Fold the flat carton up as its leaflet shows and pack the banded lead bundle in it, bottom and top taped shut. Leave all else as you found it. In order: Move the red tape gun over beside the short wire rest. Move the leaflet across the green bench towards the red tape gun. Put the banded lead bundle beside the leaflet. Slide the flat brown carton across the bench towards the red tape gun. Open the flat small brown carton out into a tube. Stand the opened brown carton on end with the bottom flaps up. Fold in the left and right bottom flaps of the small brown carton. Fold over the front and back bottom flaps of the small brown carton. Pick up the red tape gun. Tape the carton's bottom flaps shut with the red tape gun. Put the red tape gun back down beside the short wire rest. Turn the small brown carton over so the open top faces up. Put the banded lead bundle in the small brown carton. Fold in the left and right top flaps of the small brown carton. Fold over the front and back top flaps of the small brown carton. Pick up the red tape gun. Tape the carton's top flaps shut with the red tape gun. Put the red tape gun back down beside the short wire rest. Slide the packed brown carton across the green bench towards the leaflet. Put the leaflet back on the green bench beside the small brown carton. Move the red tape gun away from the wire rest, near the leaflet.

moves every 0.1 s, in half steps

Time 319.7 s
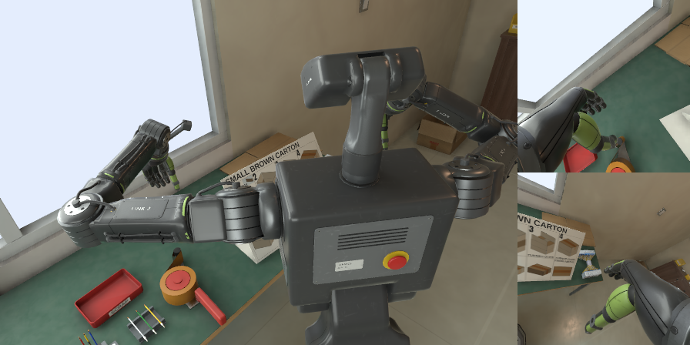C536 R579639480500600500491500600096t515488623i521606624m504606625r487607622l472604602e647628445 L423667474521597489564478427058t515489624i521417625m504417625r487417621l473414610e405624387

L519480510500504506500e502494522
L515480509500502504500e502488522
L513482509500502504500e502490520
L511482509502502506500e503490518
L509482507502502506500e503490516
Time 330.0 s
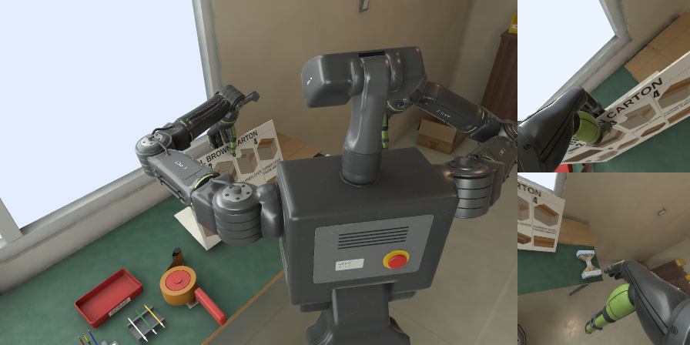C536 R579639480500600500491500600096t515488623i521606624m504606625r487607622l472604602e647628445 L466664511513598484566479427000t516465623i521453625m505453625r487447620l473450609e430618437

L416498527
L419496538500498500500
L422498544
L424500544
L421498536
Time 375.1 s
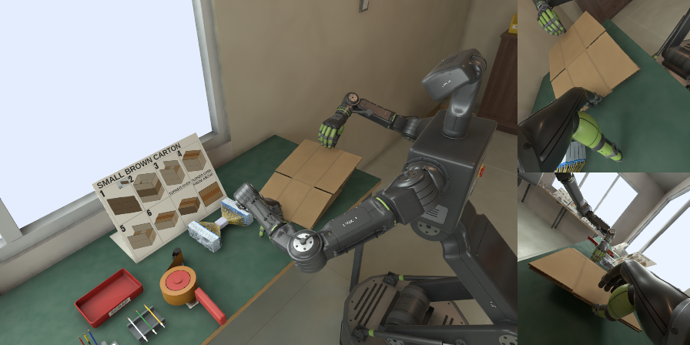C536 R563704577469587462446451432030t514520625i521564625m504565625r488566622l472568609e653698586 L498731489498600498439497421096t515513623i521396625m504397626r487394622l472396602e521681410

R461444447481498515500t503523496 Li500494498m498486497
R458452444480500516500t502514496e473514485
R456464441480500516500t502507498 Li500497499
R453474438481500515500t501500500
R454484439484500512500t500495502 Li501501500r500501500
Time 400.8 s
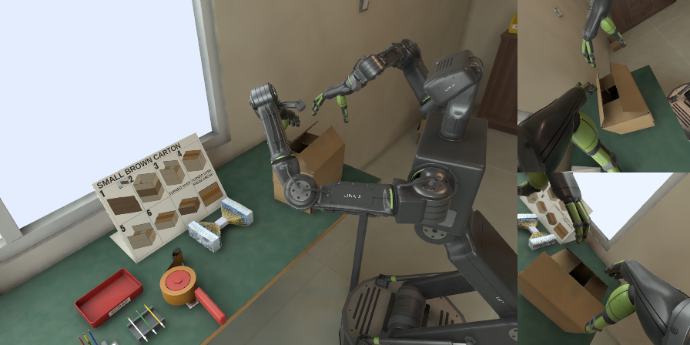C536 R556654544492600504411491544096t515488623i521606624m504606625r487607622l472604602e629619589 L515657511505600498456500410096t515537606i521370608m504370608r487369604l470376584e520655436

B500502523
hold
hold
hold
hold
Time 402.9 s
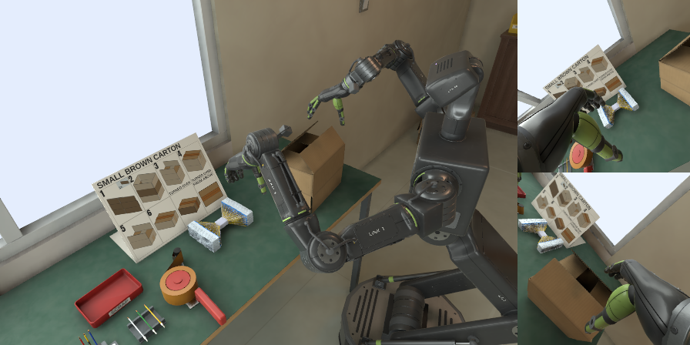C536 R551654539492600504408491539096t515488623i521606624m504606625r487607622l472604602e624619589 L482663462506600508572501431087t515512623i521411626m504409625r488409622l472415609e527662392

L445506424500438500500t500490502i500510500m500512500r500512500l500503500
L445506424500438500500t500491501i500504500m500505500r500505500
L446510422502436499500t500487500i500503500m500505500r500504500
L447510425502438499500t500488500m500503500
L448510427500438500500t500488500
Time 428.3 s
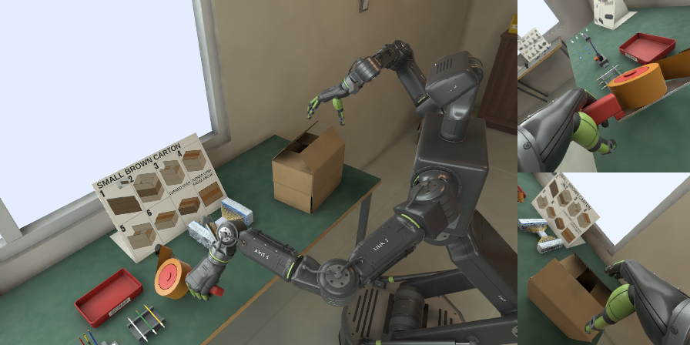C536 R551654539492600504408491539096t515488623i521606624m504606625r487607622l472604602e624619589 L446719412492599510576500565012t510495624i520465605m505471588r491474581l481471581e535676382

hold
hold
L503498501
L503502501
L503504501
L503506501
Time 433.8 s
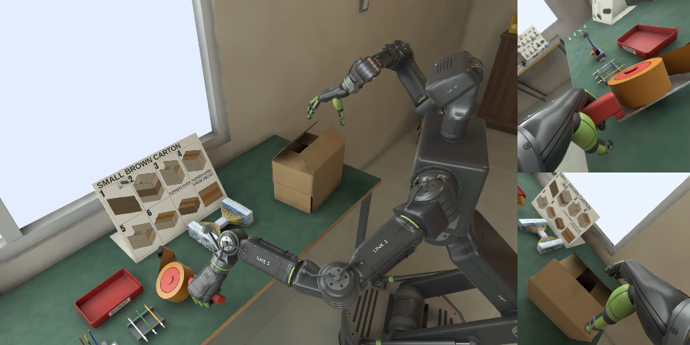C536 R551654539492600504408491539096t515488623i521606624m504606625r487607622l472604602e624619589 L446727411491599510576500565008t505494623i517470595m505472584r492475578l481472579e536679383

L503506501
L503508501
L503508501t495499499
L503506501
L503502501i499503496m500500497l504500496
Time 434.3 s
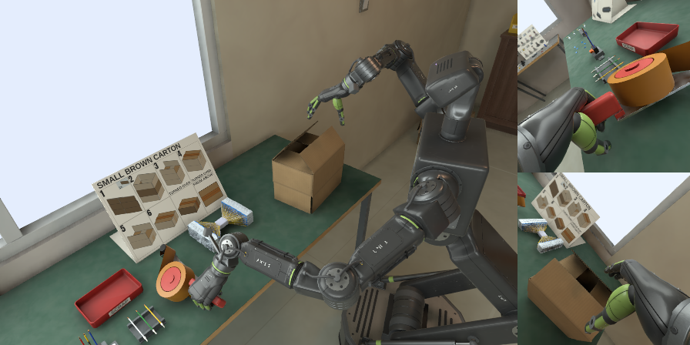C536 R551654539492600504408491539096t515488623i521606624m504606625r487607622l472604602e624619589 L446730411491599510576500565006t501493623i517472592m505472583r492474578l481473578e536681383

Li498503495
L501496502i498503495m500500497
Li498503495m500500497
hold
Lt496499499i503497500m500499497r499499496l503499497
Lm500499496r499500495l503500496
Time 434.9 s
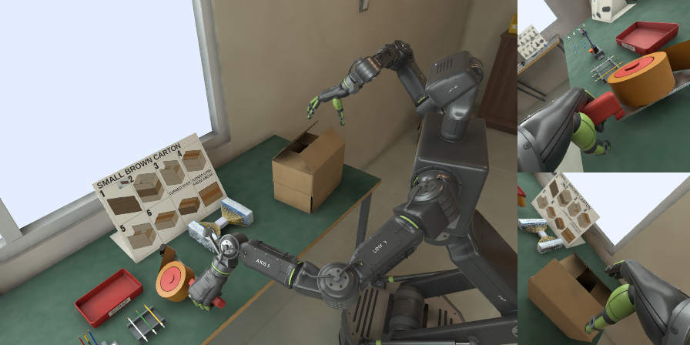C536 R551654539492600504408491539096t515488623i521606624m504606625r487607622l472604602e624619589 L445731411491599510576500565005t499492622i516472591m505472582r492474577l481473577e536681383

hold
Li501500499l503500495
Ll504501494
Li501500498
hold
hold
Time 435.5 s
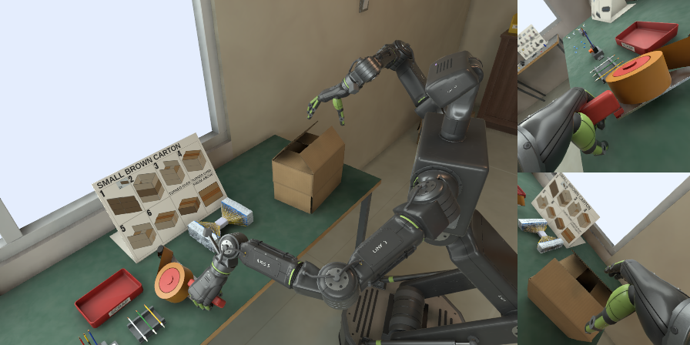C536 R551654539492600504408491539096t515488623i521606624m504606625r487607622l472604602e624619589 L445731412491599510576500565006t496492621i519470590m505471581r492474577l481473575e536681383

hold
hold
hold
hold
L503494501501498502500
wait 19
L504496498500500500500
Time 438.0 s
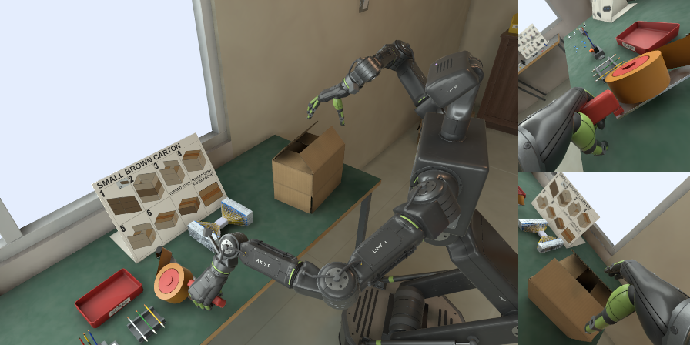C536 R551654539492600504408491539096t515488623i521606624m504606625r487607622l472604602e624619589 L446730411491599510576500565007t496492621i520469590m505471581r492474576l481473575e536681383

L505496497496500495500
L505498497494500492500
L508500498491500491500t496499499
L508500498490500489500m500500497
L507500497490500489500
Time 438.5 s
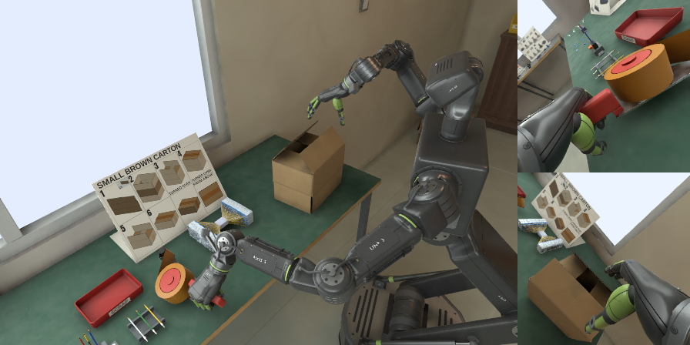C536 R551654539492600504408491539096t515488623i521606624m504606625r487607622l472604602e624619589 L447731410499600504576499565006t493491621i520470589m505471580r492474576l481473574e534680386

L507500497491500491500i501499500m500499498
L509498496491500491500m500499498r499500496
L505496497494500492500m500499498
L504496498497500495500
hold
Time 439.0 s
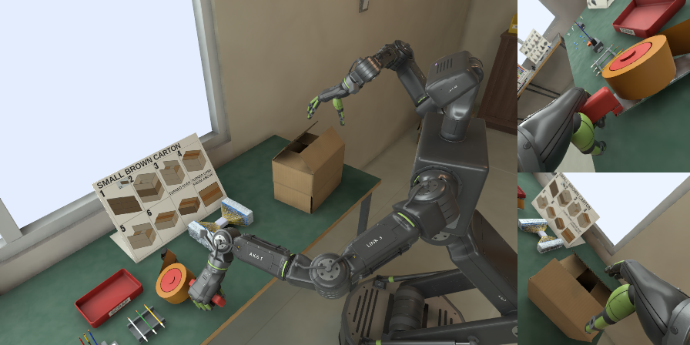C536 R551654539492600504408491539096t515488623i521606624m504606625r487607622l472604602e624619589 L448732409507600497576497565006t492491620i521469589m505470578r492474574l481473574e532680390

hold
hold
L503496501
L503498501
hold
L503498501
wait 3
Lt497499499i499500495m500498497r500497498l502497500
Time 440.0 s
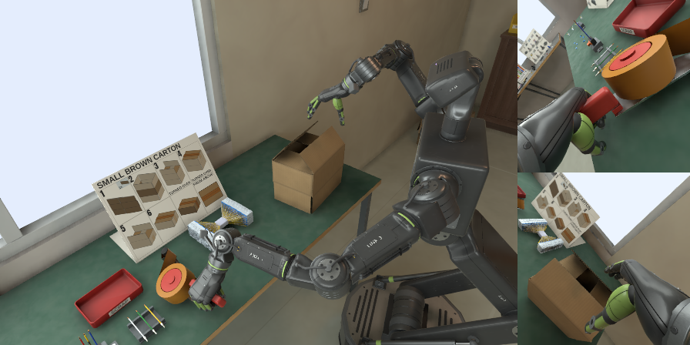C536 R551654539492600504408491539096t515488623i521606624m504606625r487607622l472604602e624619589 L448732409507600497576497565006t492491620i521469589m505470578r492474574l481473574e532680390

Li498501495m500499496r500499496l503499497
Li498501495
L502496499i499500495
Ll502500497
Li500499496
Li500499497
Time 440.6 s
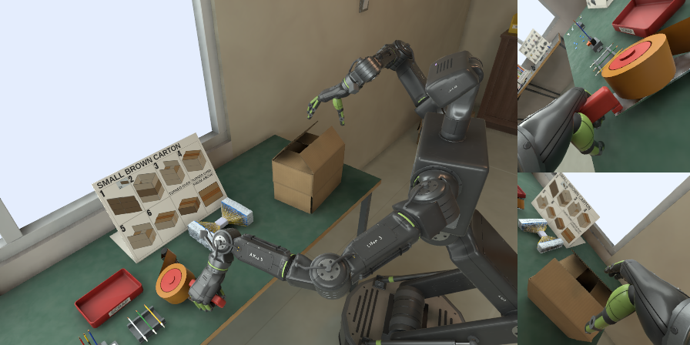C536 R551654539492600504408491539096t515488623i521606624m504606625r487607622l472604602e624619589 L448732409507600497576497565006t489489619i519468579m505469577r492473574l481472573e532680390

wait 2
Lt497501499i501499497m500497498r499497499l502497499
Lt501487500i501499496m500499495r499500495l503500495
Lt504476500
Lt505476500
Lt508475497
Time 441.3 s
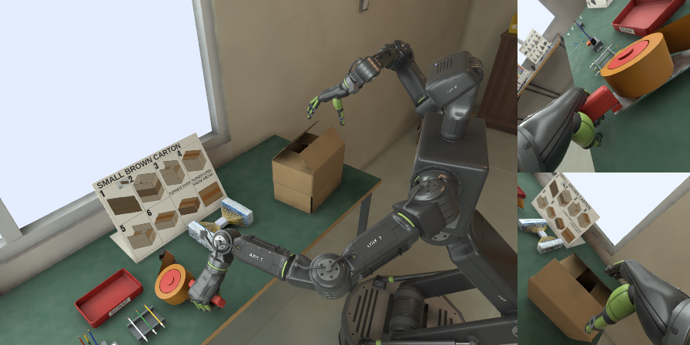C536 R551654539492600504408491539096t515488623i521606624m504606625r487607622l472604602e624619589 L448732409507600497576497565000t491470619i520467577m506468576r492473573l482472573e532680390

Lt511474492
Lt512474490
Lt511475488
Lt510476486m500501497
Lt509477484l502500496
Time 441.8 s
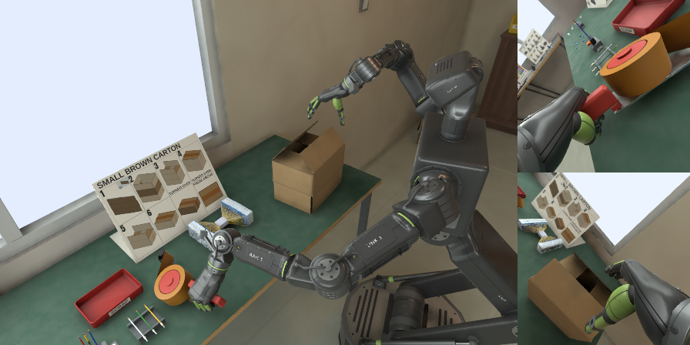C536 R551654539492600504408491539096t515488623i521606624m504606625r487607622l472604602e624619589 L448732409507600497576497565000t501453614i520467577m506466576r492473573l482472573e532680390

Lt508478484i500501498
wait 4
L501494502
hold
hold
L503494501
hold
hold
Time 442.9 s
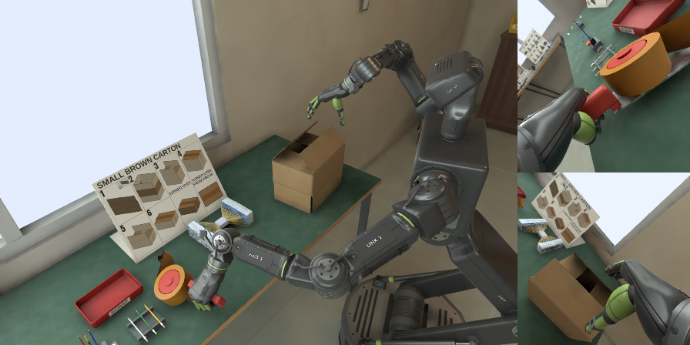C536 R551654539492600504408491539096t515488623i521606624m504606625r487607622l472604602e624619589 L448732409508600497576496565000t503448608i520467577m506466576r492473573l481472572e532680390

hold
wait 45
R503492501e498494501 L503488501e497488499
R503478501e498480501 L503476501e497474499
R503462501e500464500 L500458500e500462500
R504452500e500456500 L500446500e500456500
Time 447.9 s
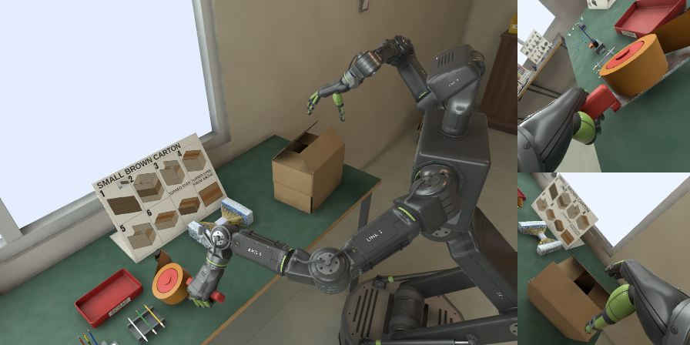C536 R551649539492600504408491539096t515488623i521606624m504606625r487607622l472604602e624614589 L448727409508600497576496565000t503448608i520467577m506466576r492473573l481472572e532675390

R505448502e499454498 L503440501e499452498
R505452502e499456498 L503444501e499454498
R503462501e498460501 L503456501t507482489e500460500
R503478501e496474502 L503474501502500504500e500478500
Le500492500
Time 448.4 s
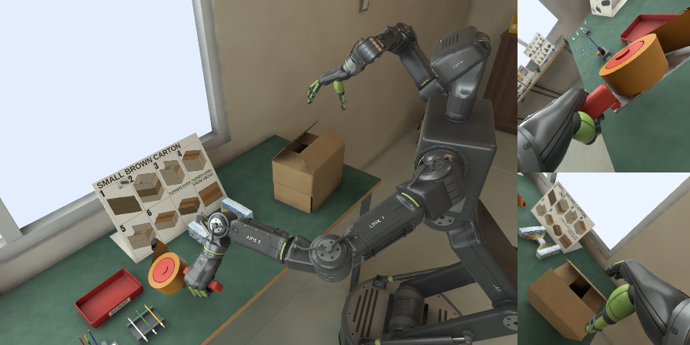C536 R551639539492600504408491539096t515488623i521606624m504606625r487607622l472604602e624603589 L448717409508600497576496565000t503448608i520468577m506466576r492473573l481472572e532664390

Lt507482489
hold
Lt508481489
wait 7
L503494501
hold
hold
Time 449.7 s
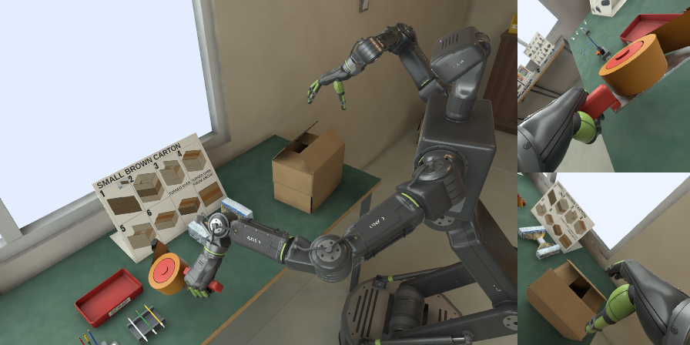C536 R551639539492600504408491539096t515488623i521606624m504606625r487607622l472604602e624604589 L448717409508600497576496565000t503448608i520468577m506465576r492473573l481472572e532665390

hold
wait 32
R505500502t500502501i500498501m500499500r500499500l500499500 L503486501
R506504508504496500500t500507502i500492502m500495500r500495500l500497502 L510448502
R507506514509490500500t500507501i500492501 L518406505
R510508517512488501500i500496501m500495500r500496500 L521384508
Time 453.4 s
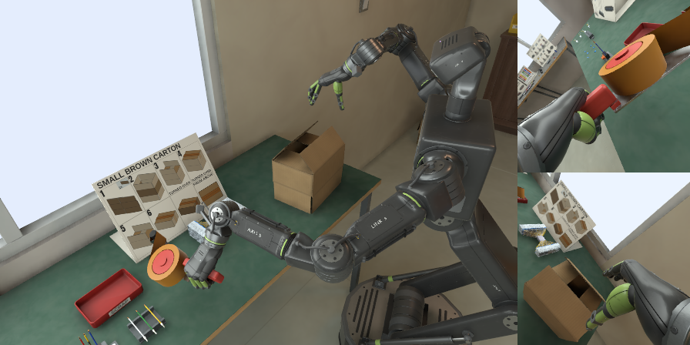C536 R551640541492599508407490534091t515493624i520596627m504602625r487602622l472602604e625605590 L450705410507600497576496565000t503448608i520468577m506465576r492473573l481472572e532662387

R511510519512488501500i501502499m500496500r500497500l501498501 L522382510500502504500
R508510521512490501500i501504498l501497501 L526386519498508505500e493460490
R507508519512490501500r500498500 L533396529498514505500e497464488
R507508519511488499500i500504498 L544408546494524507500e499472489
R509508520513488499500i500504498 L553416561492536511500e500480491
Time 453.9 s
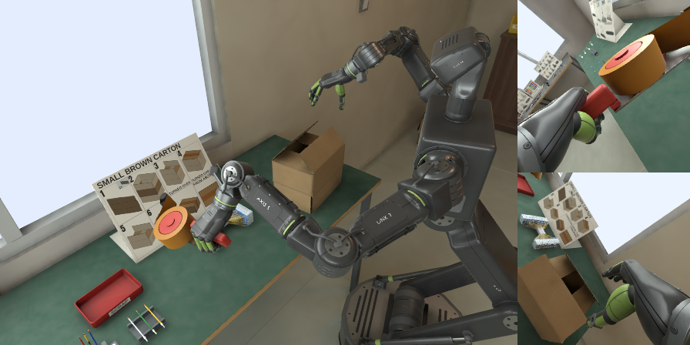C536 R552643546490598517404486524086t516496625i521595627m504599625r488599622l473598605e629608592 L457680416503600493582501557000t503448608i520468577m506465576r492473573l481472572e532653384

R509508520512490501500t500502500i500507498m500499500 L557428575490544511500e501484493
R509506520512490501500t500507501i500505499m500498500 L559440578490548511500e499486498
R509506520512488501500t500499500i500507498m500500499l500498501 L561446582489550514500e498488501
R508508518512488501500m500501500 L560450580489550514500e496492506
R508508518512490501500m500501500l500499501 L562448581488550512500e492486511
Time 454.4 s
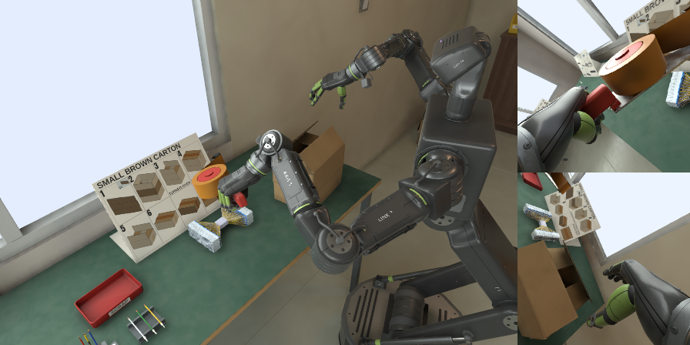C536 R554646552487595527402483511088t515496624i521599626m504599625r488599622l473597606e634611595 L473664438486597482598516511000t503448608i520468577m506465576r492473573l481472572e532649383

R508508518511490499500 L562446579490550511500
R508510518511488499500l500501500 L563448577490550511500
R508508518512488501500l500501499 L563446577491550513500
R508510518512490501500 L561448578491550513500
R508510518512490501500 L557448579490550511500
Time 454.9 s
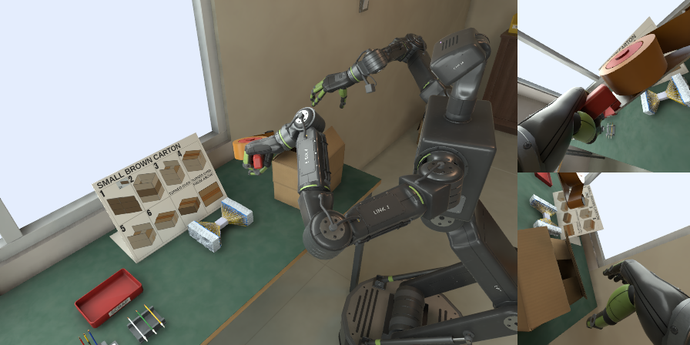C536 R555649557484592536402483499089t515495624i521599626m504599625r488599622l473596607e639616597 L488650460466592481589525463000t503448608i520468577m506465576r492473573l481472572e528645389

R508510518511490499500 L556448577490548511500
R508510516511488499500 L555450571491548513500
R508508516512488501500 L551448567492548515500
R509508515512490501500e522508505 L547448562492548517500
R508508516513490500500 L540450556492546521500
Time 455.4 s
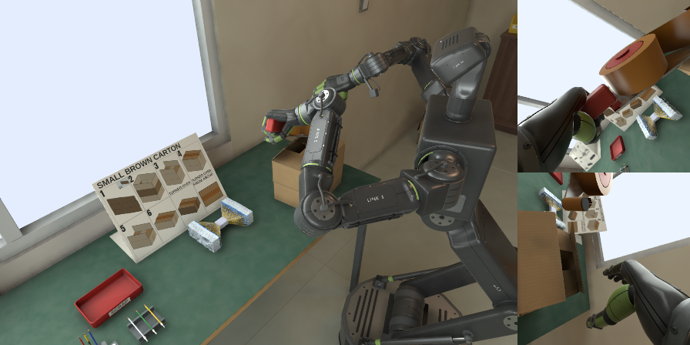C536 R557651562479587544402483487089t515495624i521599626m504599625r488599622l473595607e644620598 L501637479446584490559529425000t503448608i520468577m506465576r492473573l481472572e524639399

R506508517512488501500 L532454549493544523500
R508510516511488499500 L524458542494544525500
R508508516512490501500 L516458534495542527500
R508508516512490501500 L507458525497540530500
R508508516511488499500 L502460519497538532500
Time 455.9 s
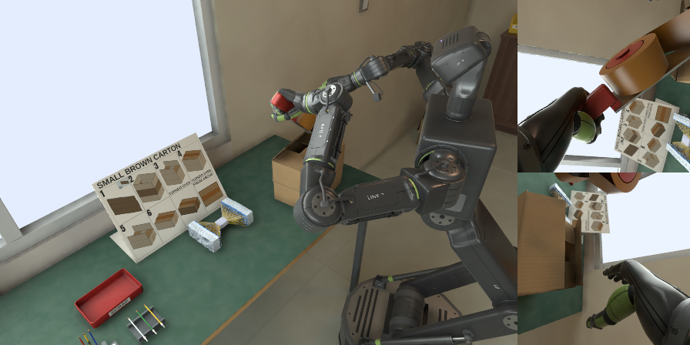C536 R558654567474583550404484476089t515495624i521599626m504599625r488599622l473595607e651624599 L504627490427568507521532408000t503447608i520468577m507465576r492473573l481472572e524636400

R508508516513488499500 L499464516498538534500
R508508516512490501500 L496466515499536531500
R504504509507494501500 L497478508500522520500
L500490500503508505500
hold
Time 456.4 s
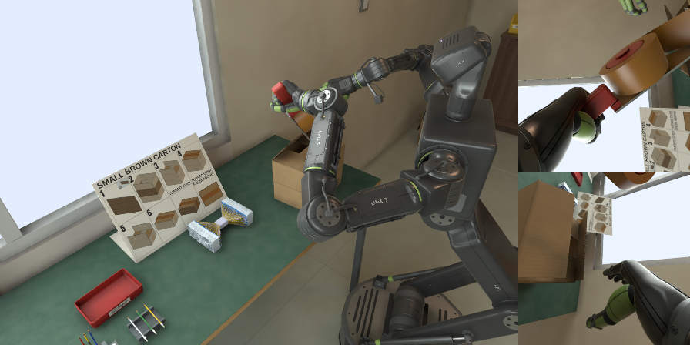C536 R559656571471579554406487468089t515495624i521599626m504599625r488599622l473595607e655627599 L503620494417550524491531405000t503447608i520468577m507465576r492473573l481472572e526639395

L501496497502500495500
hold
L504496498502500495500
hold
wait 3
L503498496
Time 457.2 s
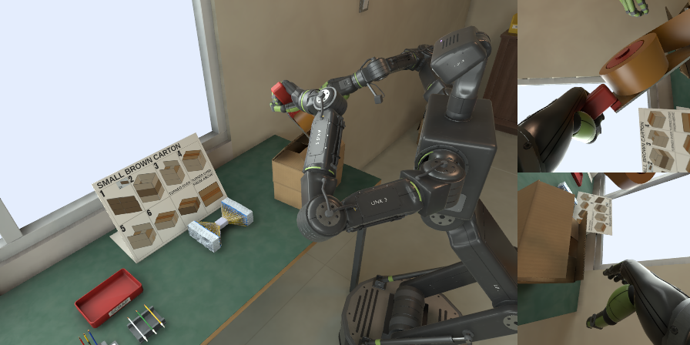C536 R559656571471579554406487468089t515495624i521599626m504599625r488599622l473595607e655627599 L503620494418551524491531405000t503447608i520468577m507465576r492473573l481472572e526638395

L502500495
hold
hold
hold
Le497508508
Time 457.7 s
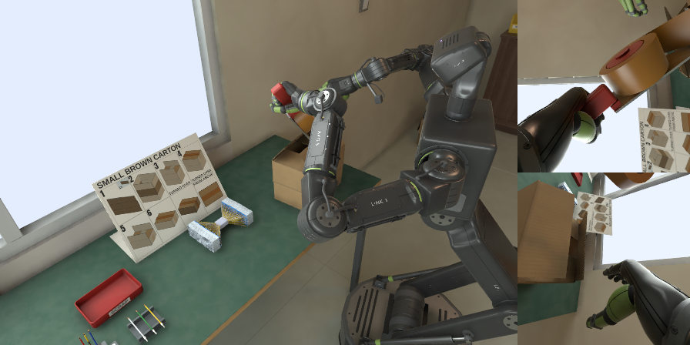C536 R559656571471579554406487468089t515495624i521599626m504599625r488599622l473595607e655627599 L503620493418551524491531405000t503447608i520468577m507465576r492473573l481472572e526639394

Le492532526
Le489548543
L502496499e489558552
L502494499501500497500e491558557
Le495556560
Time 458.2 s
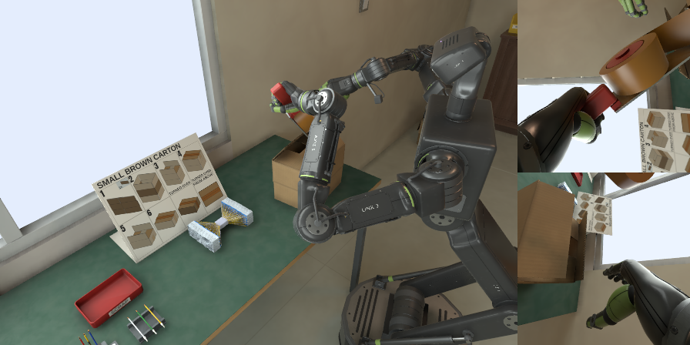C536 R559656571471579554406487468089t515495624i521599626m504599625r488599622l473595607e655627599 L503620493418552525491531405000t503447608i520468577m507465576r492473573l481472572e523651405

Le499552564
Le503552572
Le508550578
Le512542576
hold
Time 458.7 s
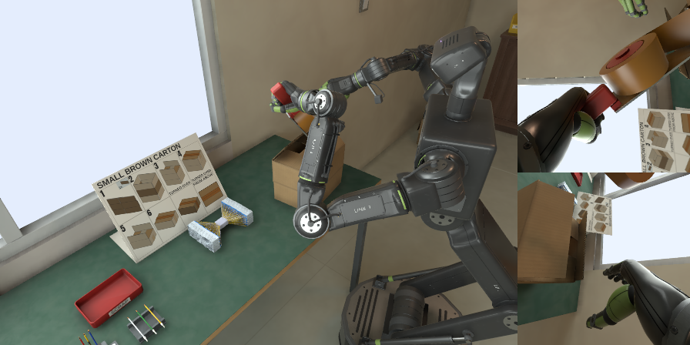C536 R559656571471579554406487469089t515495624i521599626m504599625r488599622l473595607e655627599 L503620493418552525491531405000t503447608i520468577m507465576r492473573l481472572e525665424

L503498496501498497500
hold
Le501502506
hold
R503500501 L501492502501504502500
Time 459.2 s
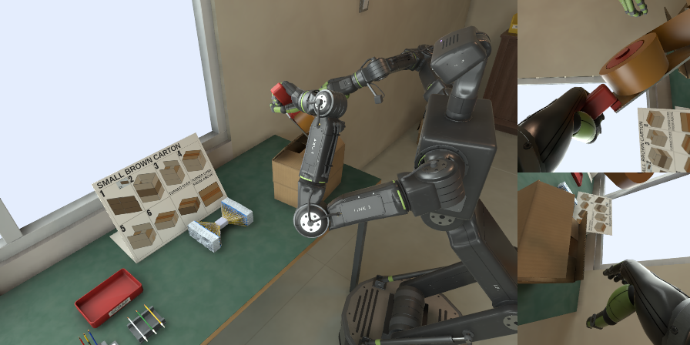C536 R559656571471579554406487468089t515495624i521599626m504599625r488599622l473595607e655627599 L503620493418552524491531405000t503447608i520468577m507465576r492473573l481472572e525666426

R505504506506494499500 L499480507501518515500
R506508513511490499500 L493470510498532529500
R508508516512490501500 L492466511498538534500
R508508516512490501500 L491466513498538534500
R508508516512488501500 L492466515498538534500
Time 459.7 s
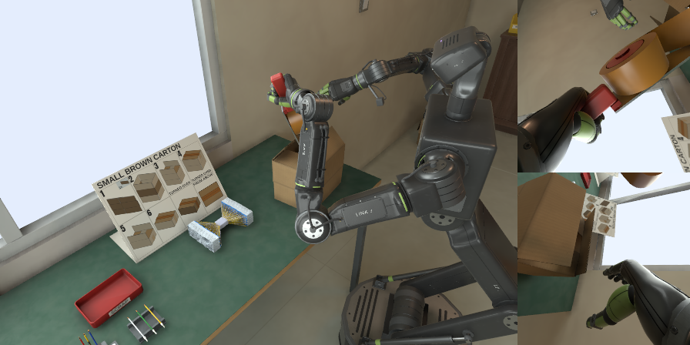C536 R560658575466573558409490459089t515495624i521599626m504599625r488599622l473595607e660631599 L500612498417528548456520412000t503447608i520468577m507465576r492473573l481472572e525666421

R508508516512488501500 L492464515498538534500
R508508518512490501500 L489462514498538534500e495488504
R508508516511490499500 L488466512497536532500e494484511
R507508514511492499500 L492470511498530528500
R504504509507494501500 L494476507499522521500
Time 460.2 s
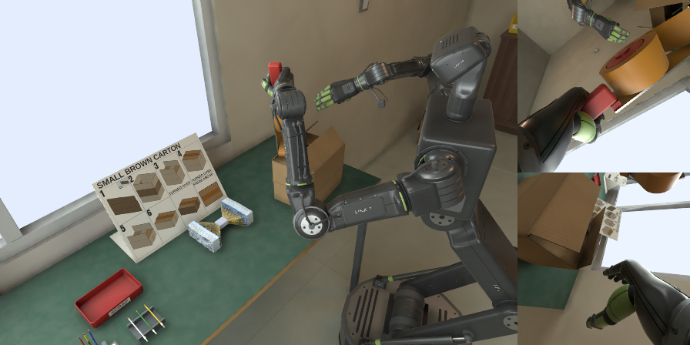C536 R561661581460567562413494450089t515495624i521599626m504599625r488599622l473595607e667635598 L498604503431507572428499431000t504447608i520468577m507465576r492473573l481472572e524663422

R504500503503496501500 L499486503500512509500
hold
L501498497500500500500
hold
R501498497 L501498497499500498500
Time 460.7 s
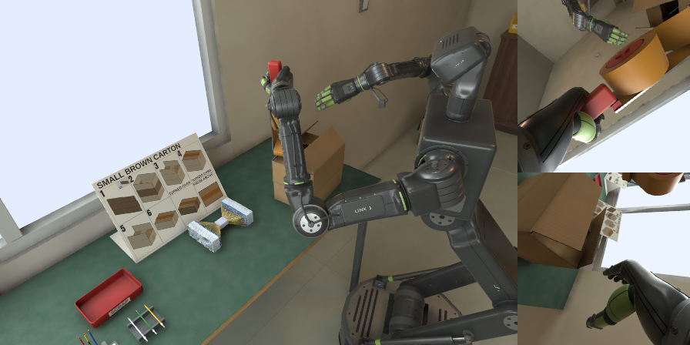C536 R561661581459567562414494449089t515495624i521599626m504599625r488599622l473595607e668636598 L498603504433505574425497433000t504447608i520468577m507465576r492473573l481472572e524662423

B499498498
L503496496 B497489486
B492476468
R510498506500500500500 B488464452
B485458445
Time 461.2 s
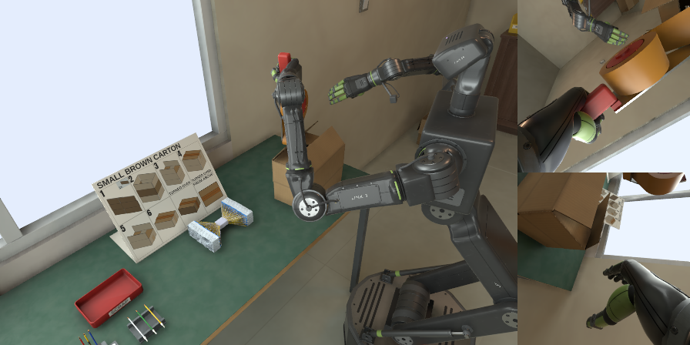C536 R582660596466567566409495459089t515495624i521599626m504599625r488599622l473595607e686636601 L510603526442505581419497442000t504447608i520468577m507465576r492473573l481472572e527662439

B485458445
B488466455
B493479472
hold
hold
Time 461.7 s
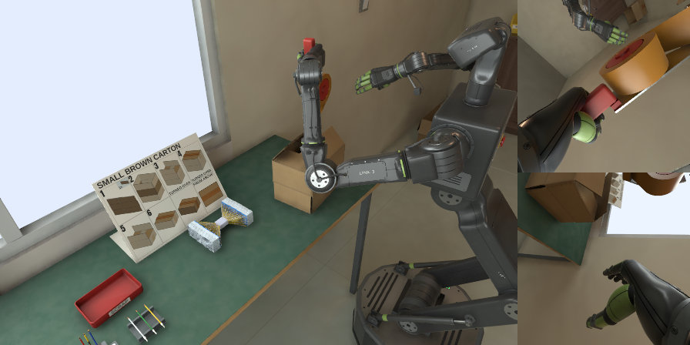C536 R607660611474567570405494469089t515495624i521599626m504599625r488599622l473595607e714635604 L528602549451505587413497451000t504447608i520468577m507465576r492473573l481472572e536662464

hold
hold
hold
R511500504
hold
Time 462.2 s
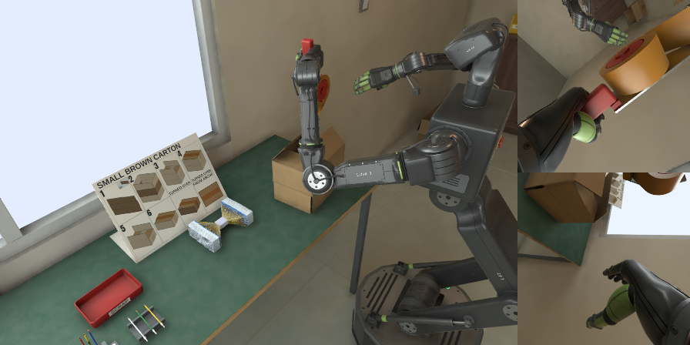C536 R607661611474567569405494469089t515495624i521599626m504599625r488599622l473595607e714636604 L528603550451505587413497451000t504447608i520468577m507465576r492473573l481472572e535662464

hold
hold
hold
L503496498e496496488
Le487482464
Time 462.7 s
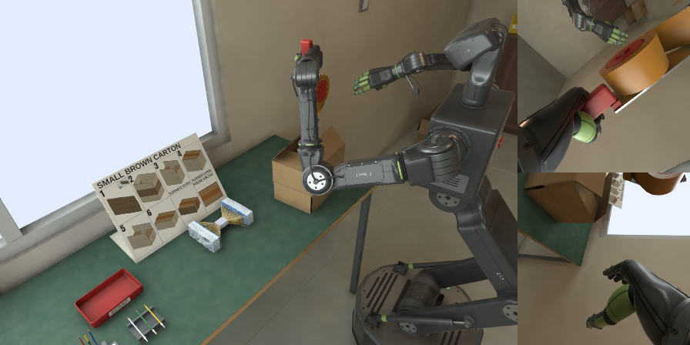C536 R606661611474567570405495469089t515495624i521599626m504599625r488599622l473595607e714636604 L527603549451505587413497451000t504447608i520468577m507465576r492473573l481472572e535662463

Le481466439
Le483462435
Le486458440
Le490456445
Le493454442
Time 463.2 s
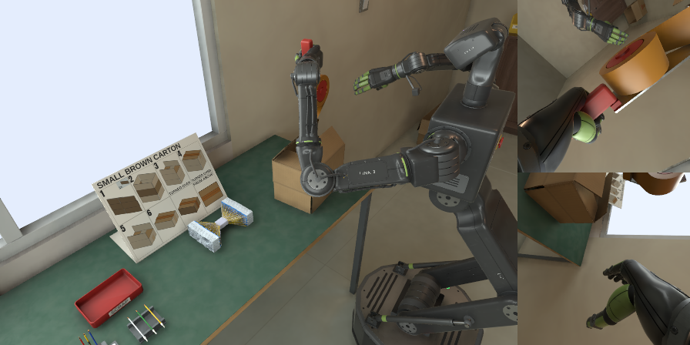C536 R606661611474567570405495469089t515495624i521599626m504599625r488599622l473595607e714636604 L527603549451505587413497451000t504447608i520468577m507465576r492473573l481472572e531652447

Le496452450
Le499454460
Le501454462
Re500502500 Le505454464
Le506456468
